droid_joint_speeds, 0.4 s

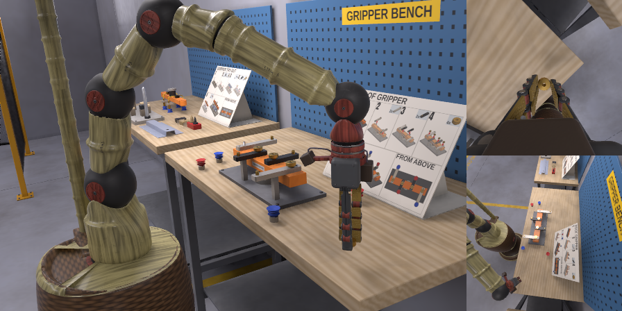R joints 47 11 25 85 0 59 -1, 428 -430 70, 0 0 -100, -73 -68 0, 28. Torso joints 80. Base. Camera -117 -1114 521, 39 88 -29, 90 -43 -8

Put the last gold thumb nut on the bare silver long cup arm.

[0.00, -0.01, -0.02, -0.01, 0.00, 0.04, 0.00, 0.89, 0.000, 0.000, 0.000, 0.000]
